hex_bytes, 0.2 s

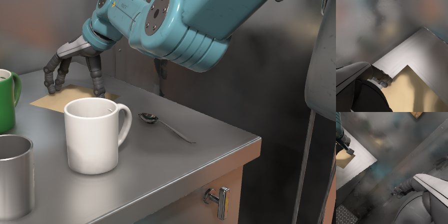R 170 184 1020, 0 100 0, -70 0 71, 96, tips 15 -12 123, 21 106 124, 4 106 125. L -170 384 967, -5 100 3, 88 5 -47, 96, tips 15 10 124, 21 -103 125, 4 -103 126. Camera 400, 1 40 92, 100 -2 0

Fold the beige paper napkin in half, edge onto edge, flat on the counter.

80080080080080080000080080080080080080080080080080180282880080080000C7FE7F37FF800800800800800800
